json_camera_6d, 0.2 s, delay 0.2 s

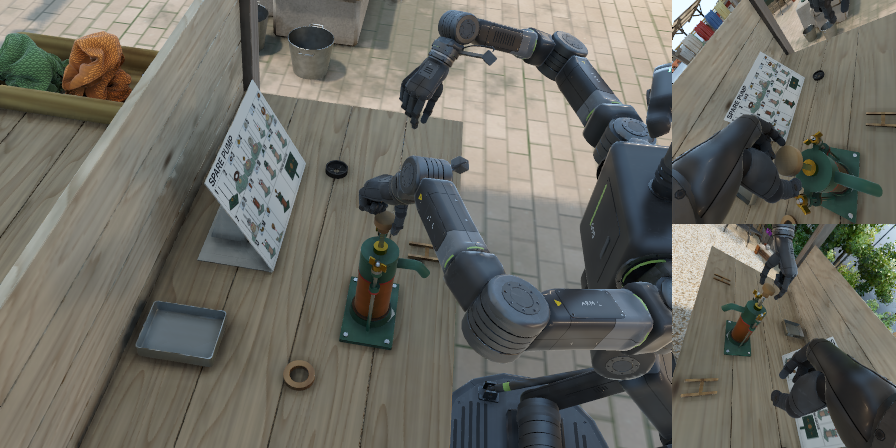R 193 -238 1515, -11 75 66, -65 44 -62, 10, tips 15 29 124, 15 64 126, 7 44 74, -9 40 66, -21 39 59. L 97 -11 1322, -6 71 70, 54 61 -57, 35, tips 15 -12 124, 15 -81 125, 6 -44 74, -10 -41 65, -22 -40 58. Base. Camera 2000, 6 -70 -71
{"right": {"position": [0.193, -0.238, 1.515], "rotation": [0.751, 0.496, -0.437, -0.651, 0.443, -0.617], "gripper": 0.010, "thumb": [0.015, 0.029, 0.124], "index": [0.015, 0.064, 0.126], "middle": [0.007, 0.044, 0.074], "ring": [-0.009, 0.040, 0.066], "little": [-0.021, 0.039, 0.059]}, "left": {"position": [0.097, -0.011, 1.322], "rotation": [0.837, -0.348, 0.423, 0.544, 0.614, -0.572], "gripper": 0.035, "thumb": [0.015, -0.012, 0.124], "index": [0.015, -0.081, 0.125], "middle": [0.006, -0.044, 0.074], "ring": [-0.010, -0.041, 0.065], "little": [-0.022, -0.040, 0.058]}, "base": [0.000, 0.000, 0.000]}

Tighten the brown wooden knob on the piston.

{"right": {"position": [0.193, -0.238, 1.515], "rotation": [0.751, 0.496, -0.437, -0.651, 0.443, -0.616], "gripper": 0.010, "thumb": [0.015, 0.030, 0.125], "index": [0.014, 0.064, 0.126], "middle": [0.007, 0.044, 0.074], "ring": [-0.010, 0.040, 0.066], "little": [-0.021, 0.039, 0.059]}, "left": {"position": [0.097, -0.010, 1.322], "rotation": [0.179, -0.690, 0.702, 0.982, 0.165, -0.088], "gripper": 0.035, "thumb": [0.015, -0.012, 0.124], "index": [0.015, -0.082, 0.125], "middle": [0.006, -0.044, 0.073], "ring": [-0.010, -0.040, 0.066], "little": [-0.021, -0.039, 0.060]}, "base": [0.000, 0.000, 0.000]}
